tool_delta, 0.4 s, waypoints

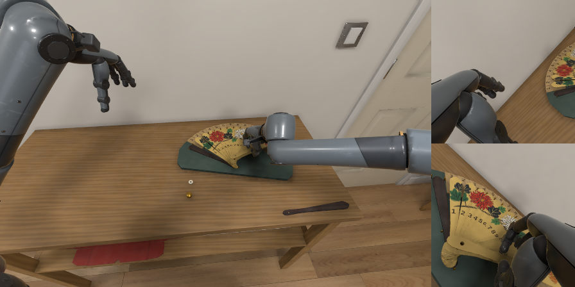R 133 518 478, 0 100 0, -20 0 98, 2, tips 17 33 107, 25 59 108, 6 44 64, -13 42 57. L -248 250 425, 0 100 0, -14 0 -99, 96, tips 17 13 122, 29 -106 123, 6 -107 125, -18 -107 121. Base. Head 8 45. Camera 595, 0 71 70, 100 0 0

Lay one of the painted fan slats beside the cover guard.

R500500485500500500498t501505497i500495497m500500500r500499500 L500500500 B500500500
